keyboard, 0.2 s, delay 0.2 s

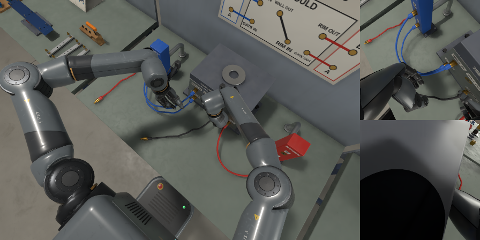R 168 802 310, -21 91 35, 74 38 -55, 11, tips 16 33 123, 25 62 125, 6 59 124, -14 43 56. L -9 682 317, 61 70 -37, 54 -71 -46, 31, tips 17 -23 124, 26 -70 125, 6 -71 125, -13 -41 67. Base. Camera 871, 0 94 34, 100 0 0

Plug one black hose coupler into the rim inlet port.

R> a4 f1 s5 x11 L> x1
